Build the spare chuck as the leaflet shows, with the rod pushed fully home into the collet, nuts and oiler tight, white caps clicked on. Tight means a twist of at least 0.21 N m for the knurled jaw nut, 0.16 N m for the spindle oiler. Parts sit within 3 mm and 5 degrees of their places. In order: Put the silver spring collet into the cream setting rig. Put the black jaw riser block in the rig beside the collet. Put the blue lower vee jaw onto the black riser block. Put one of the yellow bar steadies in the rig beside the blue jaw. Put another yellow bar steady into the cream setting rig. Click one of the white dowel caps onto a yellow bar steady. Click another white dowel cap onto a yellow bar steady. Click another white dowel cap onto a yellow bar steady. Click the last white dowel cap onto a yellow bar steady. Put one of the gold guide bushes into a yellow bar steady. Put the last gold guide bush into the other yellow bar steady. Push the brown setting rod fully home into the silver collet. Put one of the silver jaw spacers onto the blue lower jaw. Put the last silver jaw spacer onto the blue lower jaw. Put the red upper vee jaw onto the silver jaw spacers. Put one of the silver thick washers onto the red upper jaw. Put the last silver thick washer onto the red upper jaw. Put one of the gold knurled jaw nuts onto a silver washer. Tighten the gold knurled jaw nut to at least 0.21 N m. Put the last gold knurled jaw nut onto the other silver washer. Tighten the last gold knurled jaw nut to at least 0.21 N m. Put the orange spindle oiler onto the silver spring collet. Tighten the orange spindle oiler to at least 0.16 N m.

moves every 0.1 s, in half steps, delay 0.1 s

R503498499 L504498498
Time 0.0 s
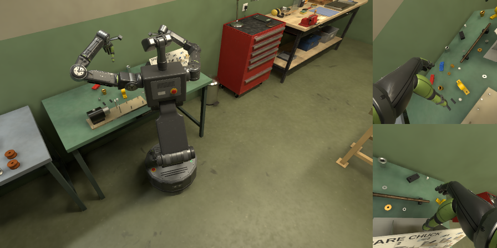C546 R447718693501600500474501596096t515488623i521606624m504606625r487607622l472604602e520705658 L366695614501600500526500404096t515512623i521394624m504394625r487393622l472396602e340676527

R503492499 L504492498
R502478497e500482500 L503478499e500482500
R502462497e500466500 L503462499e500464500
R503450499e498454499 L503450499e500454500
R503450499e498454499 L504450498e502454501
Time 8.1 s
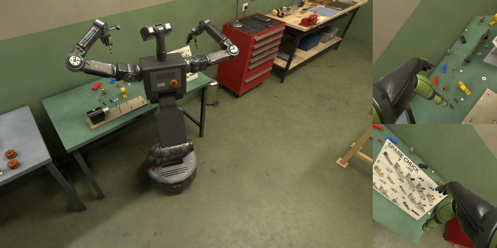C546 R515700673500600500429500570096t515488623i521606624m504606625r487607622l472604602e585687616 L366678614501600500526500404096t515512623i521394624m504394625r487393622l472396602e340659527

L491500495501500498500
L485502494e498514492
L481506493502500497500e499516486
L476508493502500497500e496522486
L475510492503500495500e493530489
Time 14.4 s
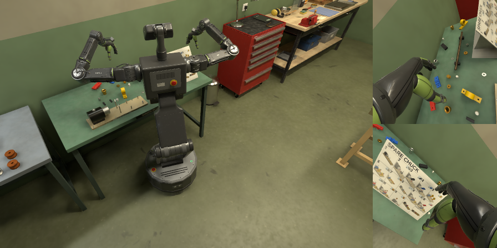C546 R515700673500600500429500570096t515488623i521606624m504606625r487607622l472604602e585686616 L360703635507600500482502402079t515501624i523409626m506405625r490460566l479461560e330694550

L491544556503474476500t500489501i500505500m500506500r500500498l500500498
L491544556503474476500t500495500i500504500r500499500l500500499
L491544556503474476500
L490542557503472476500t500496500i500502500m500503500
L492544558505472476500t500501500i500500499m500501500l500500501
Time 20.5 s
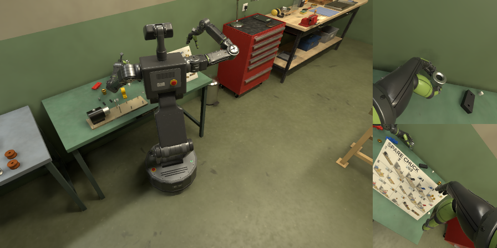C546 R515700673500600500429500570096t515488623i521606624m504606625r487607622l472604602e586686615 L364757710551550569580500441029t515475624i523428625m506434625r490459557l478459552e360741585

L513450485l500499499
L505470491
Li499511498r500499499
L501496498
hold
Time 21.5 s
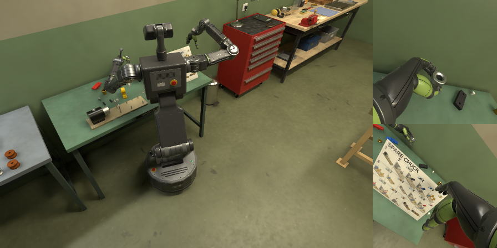C546 R513701673500600500428500569096t515488623i521606624m504606625r487607622l472604602e585687616 L363751706551550570581500442029t515475624i523428625m506434625r490458556l478458551e359740581

B473486547
B466483558
B462481565
B461479567
B462480566
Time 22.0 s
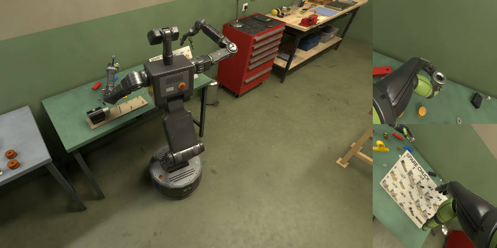C546 R500700664500600500413500549096t515488623i521606624m504606625r487607622l472604602e584687627 L347750659532550581593500463029t515475624i523428625m506434625r490458556l478458551e370740542

B466482559
B473485549
B480490535
B489495519
hold
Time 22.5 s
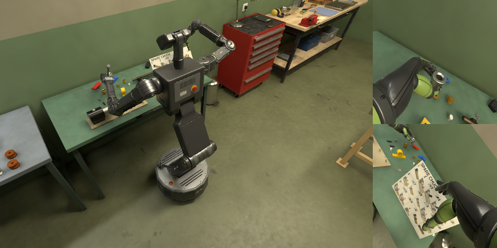C546 R494700660500600500407500537096t515488623i521606624m504606625r487607622l472604602e581687635 L343750634520550584597500476029t515475624i523428625m506434625r490458556l478458551e384740517

hold
hold
hold
hold
hold
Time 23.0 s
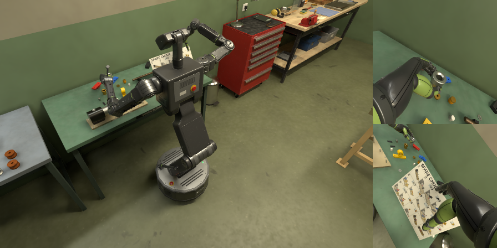C546 R493700660500600500407500537096t515488623i521606624m504606625r487607622l472604602e581687635 L342751634521550584597500476029t515475624i523428625m506434625r490458556l478458551e384740517

hold
hold
hold
hold
L507484478492502507500
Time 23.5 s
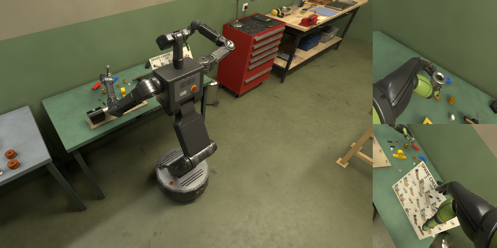C546 R494700660500600500407500537096t515488623i521606624m504606625r487607622l472604602e581687635 L342751634521550584597500476029t515475624i523428625m506434625r490458556l478458551e384740517

L516470457483502515500
L521460445477504520500
L523460442473506522500
L523462439471506523500
L523468439471504523500
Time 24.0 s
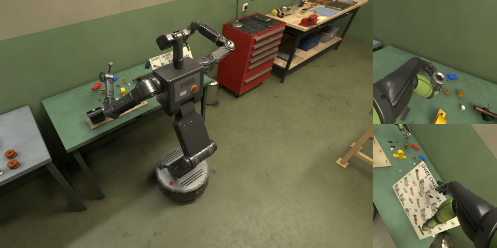C546 R494700660500600500407500537096t515488623i521606624m504606625r487607622l472604602e581687635 L347743620513570570595512471029t515475624i523428625m506434625r490458556l478458551e379735506

L522474441470504522500
L520480442471506520500
L517486450475506518500
L515492456476504517500e487474477
L514494457478504518500e489474478
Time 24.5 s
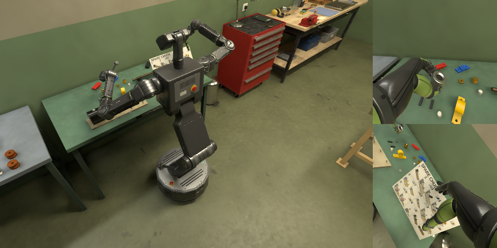C546 R494700660500600500407500537096t515488623i521606624m504606625r487607622l472604602e581687635 L351739605500586551591521464029t515475624i523428625m506434625r490458556l478458551e375728498

L515494456477504520500
L517496452477504523500
L519496451476504524500
L517496452476504527500
L516496457478504528500
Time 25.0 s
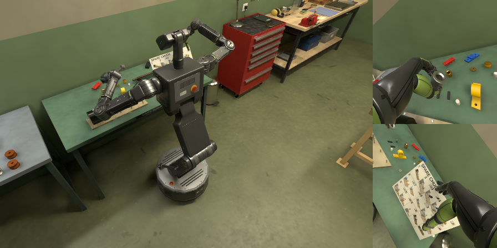C546 R494700660500600500407500537096t515488623i521606624m504606625r487607622l472604602e581686635 L355739592481593531583532454029t515475624i523428625m506434625r490458556l478458551e373723491

L516498461479506529500
L516498461479506529500
L517502460479504529500
L518508455481504531500
L520518447481504531500
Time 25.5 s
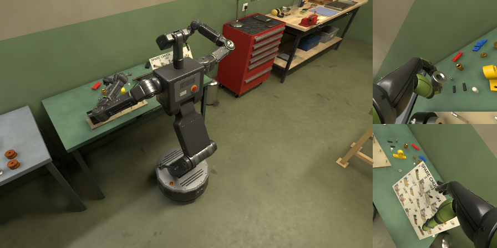C546 R494700660500600500407500537096t515488623i521606624m504606625r487607622l472604602e581686635 L358740579453587514567546442029t516475624i523428625m507434625r490458556l478458551e374720486

L520528437479504529500
L520546429482504526500
L521558425484504523500
L518554432488502518500
L513542449492502514500e508484471
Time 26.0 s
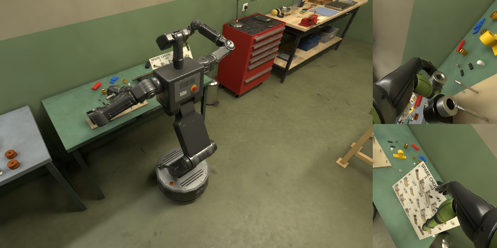C546 R494700660500600500407500537096t515488623i521606624m504606625r487607622l472604602e581686635 L363754560435576504555550433029t516475624i523428625m507435625r490458556l478458551e378717472

L507522472
hold
hold
hold
hold
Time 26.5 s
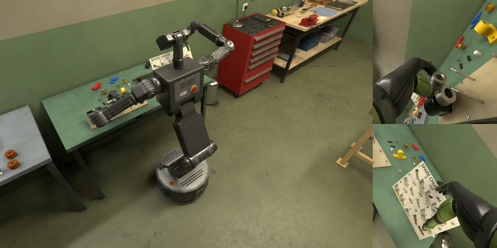C546 R493700660500600500407500537096t515488623i521606624m504606625r487607622l472604602e581687635 L363756558434575503554550432029t516475624i523428625m507435625r490458556l478458551e378715470

hold
L502522501500506500500
L500548503500510500500
L502554501500510500500t500479494i500512497m499508497r500499500
L502546501500508500500
L503538500
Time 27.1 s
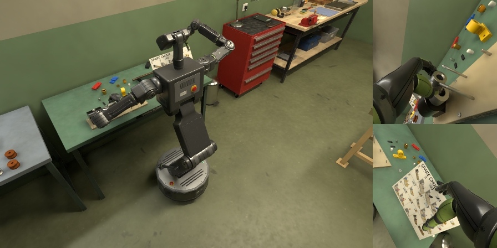C546 R494700660500600500407500537096t515488623i521606624m504606625r487607622l472604602e581687635 L363766559434575507549550429029t516476624i524428625m506435625r490458556l478458551e380718469

L502530497
L502516497
L501502498
hold
hold
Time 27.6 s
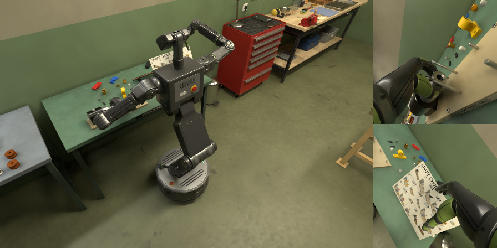C546 R494700660500600500407500537096t515488623i521606624m504606625r487607622l472604602e581687635 L363772559435575508549550428029t515476624i525428625m506435625r490457556l478458551e380720469

L500496497
L497496495501502498500
L493496492
L492496491
L492496491
L492496491
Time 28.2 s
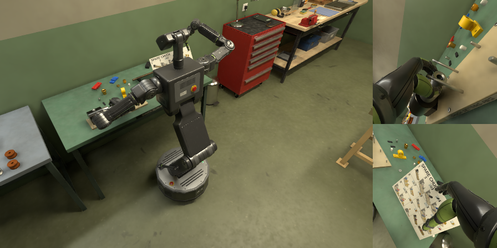C546 R494700660500600500407500537096t515488623i521606624m504606625r487607622l472604602e581687635 L362771558435576509548550428029t516476624i525428625m506435625r490457556l478458551e380717468

L491498493
L491498493
L493496492
L498496496
hold
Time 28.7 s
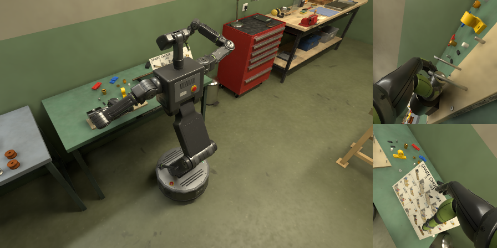C546 R494700660500600500407500537096t515488623i521606624m504606625r487607622l472604602e581687635 L360771556435576508549550428029t516476624i525428625m506435624r490457556l478458551e380715467

hold
hold
L500498500t500484496i498508498m500506498
Lt500494499i499503500m500502500
Lt500501500i500499500m500499500
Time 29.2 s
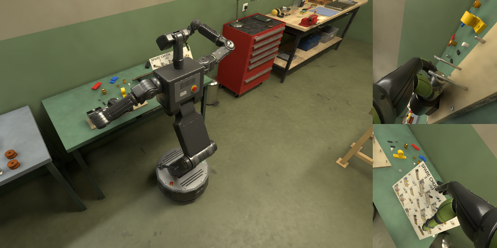C546 R494700660500600500407500537096t515488623i521606624m504606625r487607622l472604602e581687635 L360772556435576509549550428030t515477624i524428625m506435625r490457556l478458551e380715467

Lt500503500i501497500m500497500
Lt500504500i501495500m500495500
Lt500507500i500492500m500489501r500501502l501502502
Lt500507500i499497500m500490501r500502506l500501502
Lt500503500r500501504l500502505
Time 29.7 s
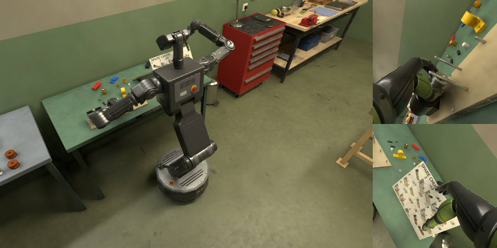C546 R494700660500600500407500537096t515488623i521606624m504606625r487607622l472604602e581687635 L359771556435576509548550428047t515485624i524421625m506424625r490459559l478459553e380715467

Ll500500504
Lr500500502l500500502
L502494497l500500502
L502464497r500500502
L503436500501500498500t500494500i500506500m500506500r500501504l501501503
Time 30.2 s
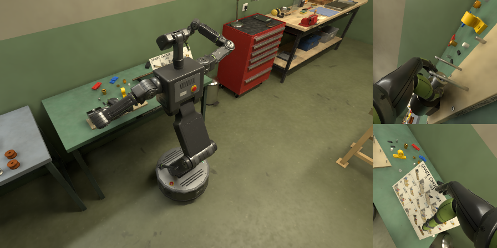C546 R494700660500600500407500537096t515488623i521606624m504606625r487607622l472604602e581687635 L359768556435576509548550428048t515485624i524422625m506422626r490459563l478460557e380714466

L506436502501502486500t500488500i500512500m500512500
L509452505501506473500t500488500i500512500m500513500
L509470505502506466500t500489500i500512500m500513500
L509484505501506463500t500490500i500505500m500506500
L509490505501506463500t500496500i500506500m500505500
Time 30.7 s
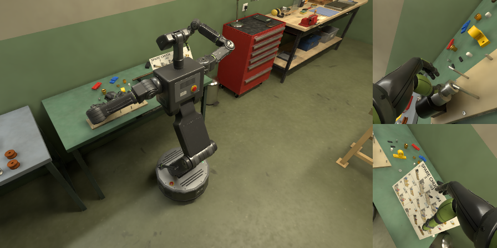C546 R494700660500600500407500537096t515488623i521606624m504606625r487607622l472604602e581687635 L362758558456589511557537426016t515469625i524438626m506439626r490460566l479461559e378700462

L509492505501506463500t500496500
L509492505501506463500t500497499i499503499m500503499
L509492505501506463500t500491498i499504499m500505498r500500498l500500498
L508492506501506463500t499499500i500501500m500500499r500499500l501500500
L509494505501506463500i500499501r500500501l500500501
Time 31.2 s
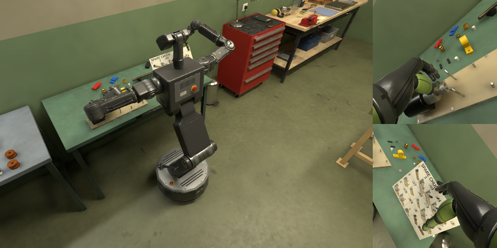C546 R494700660500600500407500537096t515488623i521606624m504606625r487607622l472604602e581687635 L365757560490599514562517424003t515462623i523443625m506444624r490460565l479461558e380692460

L509494505501506463500m500498501r500500501l500500501
L509498505501506463500
L506518505502504471500
L506540502501504480500
L506552499500502490500
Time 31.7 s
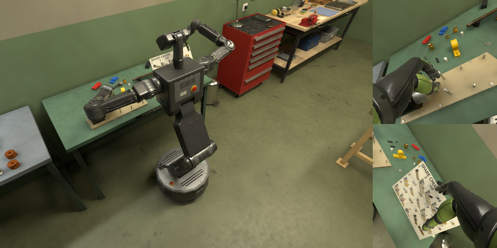C546 R494700660500600500407500537096t515488623i521606624m504606625r487607622l472604602e581687635 L368760561519597515561500421008t515465624i523441626m506442625r490460566l479461560e379693461

L501550498
L501532498
L501510498500500500500
hold
hold
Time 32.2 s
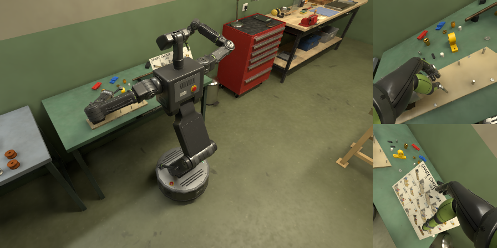C546 R494700660500600500407500537096t515488623i521606624m504606625r487607622l472604602e581687635 L368768561520597515561499421008t515465624i523441626m506442625r490460566l479461560e378696462

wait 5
L498498499
L495498496
L495496493
L495498491
L495498491
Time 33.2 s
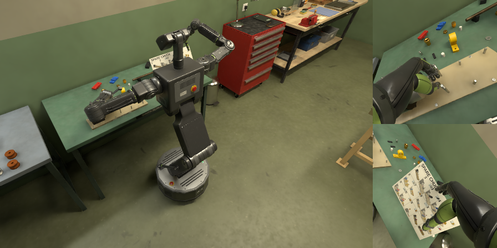C546 R494700660500600500407500537096t515488623i521606624m504606625r487607622l472604602e581687635 L367768560520597515561499421008t515465624i523441626m506442625r490460566l479461560e379695461

L492498491
L492498491
L492498491
L490500490
L490500490
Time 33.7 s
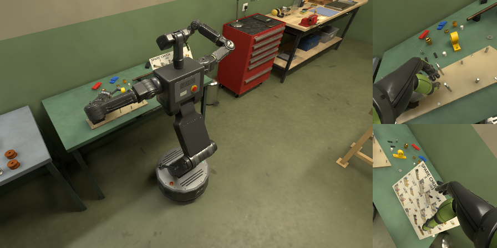C546 R494700660500600500407500537096t515488623i521606624m504606625r487607622l472604602e581687635 L365768559520597515561499421008t515465624i523441626m506442625r490460566l479461560e379694461

L492498491
L492498491
L492498491
L495498491498500499500
L495498491
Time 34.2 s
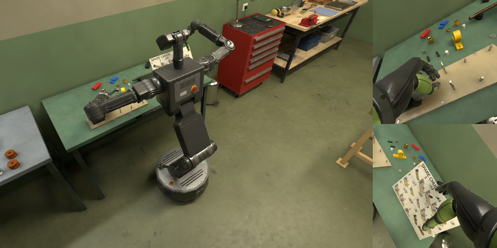C546 R494700660500600500407500537096t515488623i521606624m504606625r487607622l472604602e581687635 L362768557521597514561499421008t515465624i523441626m506441625r490460566l479461560e379692460

L493498492
L493498492
L493498492
L495498493
L495498493m500501499
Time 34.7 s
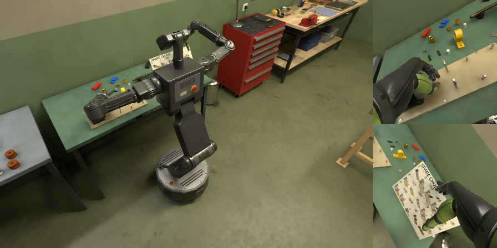C546 R494700660500600500407500537096t515488623i521606624m504606625r487607622l472604602e581687635 L361768555521597514561499421009t515465624i523441626m506441626r490460566l479461560e380691460

L497498495500498500500
hold
hold
L504472501t500509500i500491500m500491499
L512442507499502502500m499489499
L518414509499508504500m499490500
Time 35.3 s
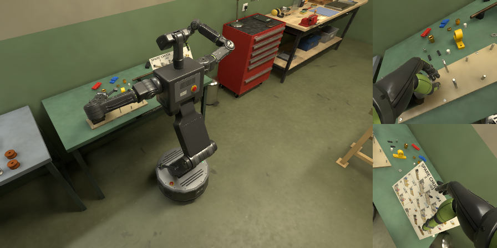C546 R493700660500600500407500537096t515488623i521606624m504606625r487607622l472604602e581687635 L362762556521597514561498421022t515471624i523435626m507434624r490460566l479461560e380689459

L519400508497516508500m500498501
L518392507494524511500
L518394507493530512500
L516396505493532515500m500501500
L515398507493532515500
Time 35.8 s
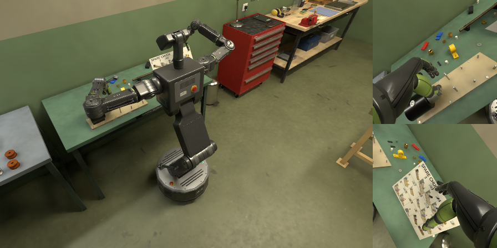C546 R494700660500600500407500537096t515488623i521606624m504606625r487607622l472604602e581687635 L365736558514599507544500410026t515474624i523432626m506432625r490460566l479461560e381686458

L515400507494532513500
L516404505496532515500e472536539
L515420504497528513500e474528543
L510438503497520510500e475522544
L507466501
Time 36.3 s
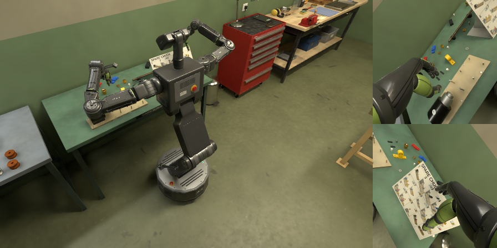C546 R494700660500600500407500537096t515488623i521606624m504606625r487607622l472604602e581687635 L368712560501600501518501402026t515474624i523432626m506432625r490460566l479461560e375694468

hold
L501498498500502500500
hold
hold
hold
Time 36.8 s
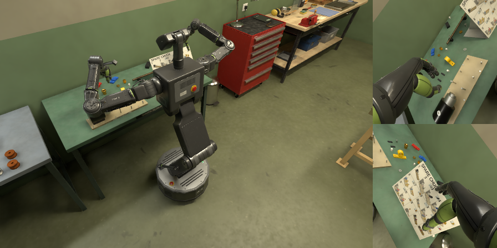C546 R494700660500600500407500537096t515488623i521606624m504606625r487607622l472604602e581687635 L369709560500600500514500401026t515474624i523432626m506432625r490460566l479461560e374695469

B501496506
B502489518
B503482531
B504475541
B506468551
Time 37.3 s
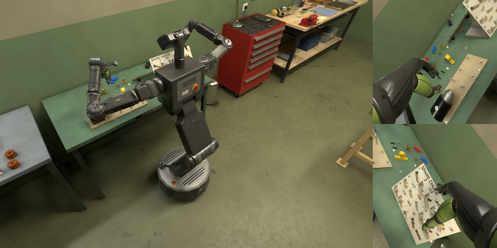C546 R487700664500600500404500529096t515488623i521606624m504606625r487607622l472604602e577687647 L371709555500600500523500403026t515474624i523432626m506432625r490460566l479461560e384695465

B508463560
B509459567
B509457572
B510455575
B510454576
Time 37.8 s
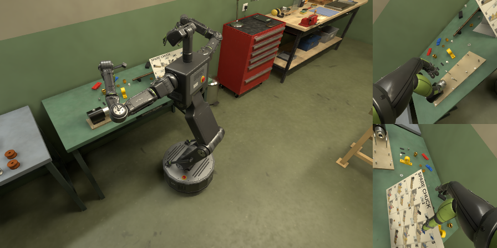C546 R467700677500600500400500503096t515488623i521606624m504606625r487607622l472604602e557687683 L383709542500600500547500412026t515474624i523432626m506432625r490460566l479461560e419695458

B510455574
B509458570
B508461565
B507465558
B506470548
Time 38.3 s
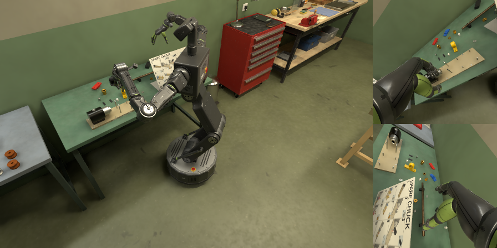C546 R444700685500600500403500477096t515488623i521606624m504606625r487607622l472604602e530687713 L398709532500600499568500427026t515474624i523432626m506432625r490460566l479461560e454695460

B505477538
B503484526
B501492514
hold
hold
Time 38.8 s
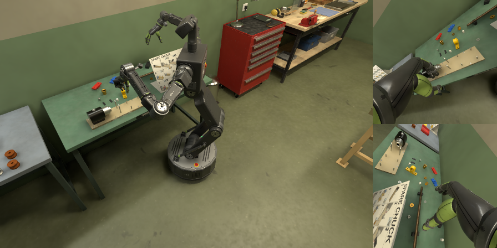C546 R436700686500600500405500469096t515488623i521606624m504606625r487607622l472604602e519687722 L403709529500600499574500433026t515474624i523432626m506432625r490460566l479461560e466695462

hold
hold
hold
hold
hold
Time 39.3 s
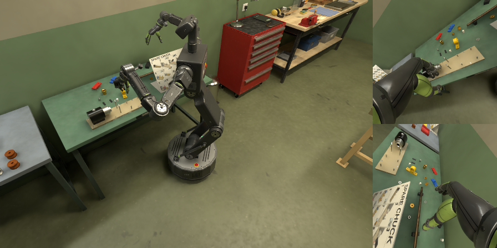C546 R436700685500600500405500469096t515488623i521606624m504606625r487607622l472604602e519687721 L403709529500600500574500433026t515474624i523432626m506432625r490460566l479461560e465695462

L504498497
hold
hold
hold
Re506492499
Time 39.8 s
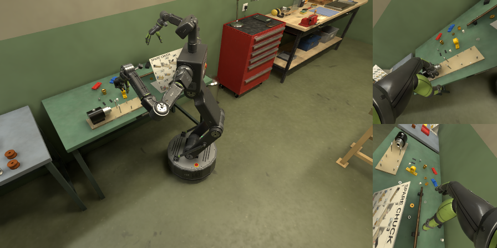C546 R436700685500600500405500469096t515488623i521606624m504606625r487607622l472604602e519687722 L403709529500600500574500433026t515474624i523432626m506432625r490460566l479461560e465695462

hold
Re508486498 Le502498498
hold
Re510486498
hold
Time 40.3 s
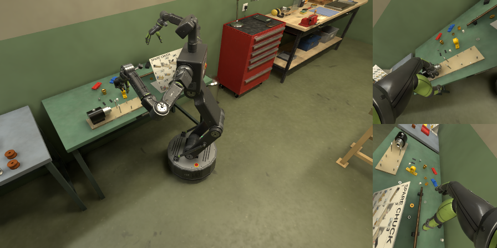C546 R436700685500600500405500469096t515488623i521606624m504606625r487607622l472604602e521683721 L403709529500600500574500433026t515474624i523432626m506432625r490460566l479461560e466694462

Re507484496
hold
Re505486497
hold
Re505484497
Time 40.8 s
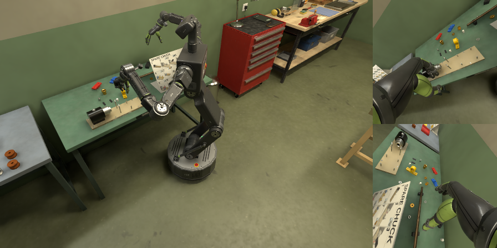C546 R436700685500600500405500469096t515488623i521606624m504606625r487607622l472604602e523680721 L403709529500600500574500433026t515474624i523432626m506432625r490460566l479461560e465695462

hold
Re507482496
hold
Re509482496
Re511480496
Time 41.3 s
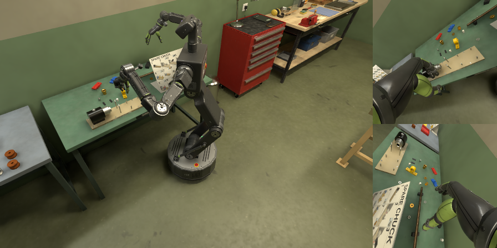C546 R436701685500600499405500469096t515488623i521606624m504606625r487607622l472604602e525676720 L403709529500600500574500433026t515474624i523432626m506432625r490460566l479461560e465695462

R502496502e511474494
Re509476494
Re507480494
R504498499
hold
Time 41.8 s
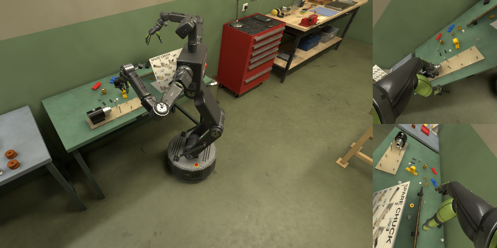C546 R436700685500600499405500469096t515488623i521606624m504606625r487607622l472604602e527671719 L403709529500600500574500433026t515474624i523432626m506432625r490460566l479461560e465695462

hold
R492520522500504500500t500503501i500497501m500496500r500496500l500498501
R481542545500510500500t500511501i500488501m500488500r500488500l500491505e491534508
R474558561498514500500t500512501m500488500r500488500e492546510
R472566569498514500500t500512500i500489500m500488500r500488500l501493503e493540508
